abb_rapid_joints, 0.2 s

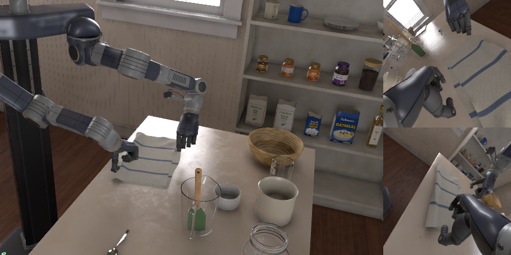R joints -52 63 41 42 4 -96 -94, 439 225 57, 3 8 -100, -54 84 5, 26, tips 16 19 106, 16 75 107, 6 44 75, -10 40 66, -21 39 60. L joints 18 96 118 79 -78 -91 -137, 408 469 60, -4 -2 -100, -78 63 2, 26, tips 16 -19 107, 16 -75 108, 6 -44 74, -10 -40 67, -21 -39 60. Torso joints 659. Camera 1602 -218 904, -75 46 -48, 48 87 7
T_ROB_R: MoveAbsJ [-51.7,62.7,41.2,41.6,4.2,-95.9,-94.3], vmax, fine, tool0;
T_ROB_R: g_MoveTo 25.9;
T_ROB_R: Set_thumb [16.3,18.6,106.4];
T_ROB_R: Set_index [16.2,75.4,107.3];
T_ROB_R: Set_middle [6.4,43.6,74.8];
T_ROB_R: Set_ring [-9.7,40.2,66.5];
T_ROB_R: Set_little [-20.7,38.9,59.7];
T_ROB_L: MoveAbsJ [18.2,96.0,117.7,79.0,-77.7,-91.1,-136.5], vmax, fine, tool0;
T_ROB_L: g_MoveTo 25.8;
T_ROB_L: Set_thumb [16.0,-18.7,106.8];
T_ROB_L: Set_index [16.2,-75.3,107.7];
T_ROB_L: Set_middle [6.4,-43.8,74.2];
T_ROB_L: Set_ring [-9.8,-40.0,66.5];
T_ROB_L: Set_little [-21.2,-39.4,59.7];
Set_torso [659.1];

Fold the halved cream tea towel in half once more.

T_ROB_R: MoveAbsJ [-51.8,62.7,41.2,41.6,4.2,-95.7,-94.3], vmax, fine, tool0;
T_ROB_R: g_MoveTo 25.8;
T_ROB_R: Set_thumb [16.4,19.4,105.9];
T_ROB_R: Set_index [16.2,75.0,106.9];
T_ROB_R: Set_middle [6.4,43.6,75.0];
T_ROB_R: Set_ring [-9.8,40.3,66.8];
T_ROB_R: Set_little [-21.2,39.0,59.9];
T_ROB_L: MoveAbsJ [11.7,96.5,118.7,79.2,-76.6,-87.9,-130.0], vmax, fine, tool0;
T_ROB_L: g_MoveTo 26.0;
T_ROB_L: Set_thumb [16.0,-18.3,107.5];
T_ROB_L: Set_index [16.2,-75.7,107.5];
T_ROB_L: Set_middle [6.4,-43.8,74.3];
T_ROB_L: Set_ring [-9.8,-40.0,66.6];
T_ROB_L: Set_little [-21.0,-39.4,59.8];
Set_torso [659.9];
